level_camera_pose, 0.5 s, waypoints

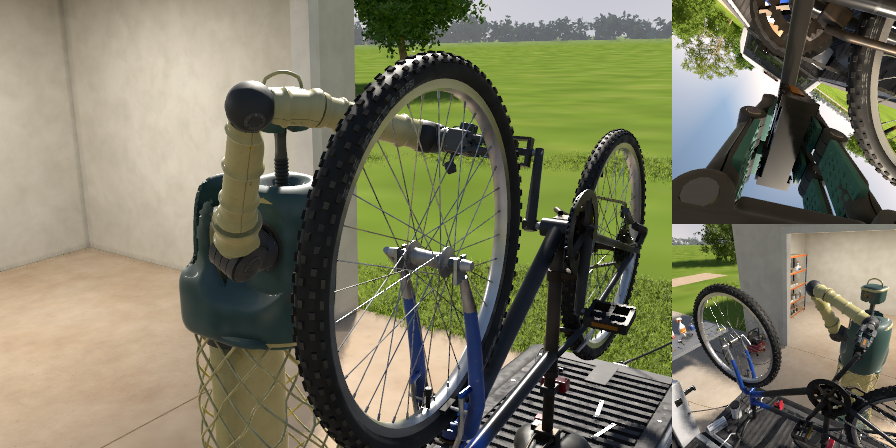R 402 266 1688, 78 8 -62, 58 31 76, 26. Camera 1037, -1 25 97, 100 2 0
R601567672578508438558531576026

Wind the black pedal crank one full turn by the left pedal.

R603569675578507438557531576016
